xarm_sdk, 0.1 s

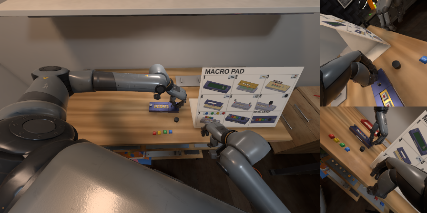R 370 -100 53, -5 -3 -100, 85 52 -5, 31, tips 17 23 123, 26 71 125, 6 71 125, -13 40 67. L 505 85 41, 0 1 -100, -31 95 0, 0, tips 18 -40 122, 24 -54 124, 6 -56 124, -13 -42 58. Head 22 56. Camera 116 27 595, 52 21 -83, 37 -93 0
right.set_servo_cartesian([369.9, -100.4, 53.3, -176.9, 0.0, 121.2])
right.set_gripper_position(277)
right.move_thumb(16.7, 22.8, 123.4)
right.move_index(25.7, 70.6, 124.6)
right.move_middle(5.6, 70.6, 124.5)
right.move_ring(-13.1, 40.5, 66.9)
left.set_servo_cartesian([505.2, 84.9, 40.9, 179.8, 0.3, -161.8])
left.set_gripper_position(0)
left.move_thumb(17.9, -39.7, 122.2)
left.move_index(24.1, -53.6, 124.0)
left.move_middle(5.6, -55.6, 123.8)
left.move_ring(-13.5, -42.0, 57.9)
head.move(21.9, 56.0)

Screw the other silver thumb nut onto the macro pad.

right.set_servo_cartesian([369.8, -100.6, 53.3, -176.9, 0.0, 121.2])
right.set_gripper_position(276)
right.move_thumb(16.8, 23.4, 123.9)
right.move_index(25.7, 70.2, 124.6)
right.move_middle(5.6, 70.2, 124.7)
right.move_ring(-13.2, 39.7, 66.4)
left.set_servo_cartesian([505.1, 84.7, 41.6, 179.8, -0.2, -160.8])
left.move_thumb(17.9, -38.7, 122.2)
left.move_index(24.1, -54.6, 124.0)
left.move_middle(5.6, -56.6, 123.8)
left.move_ring(-13.3, -42.1, 57.6)
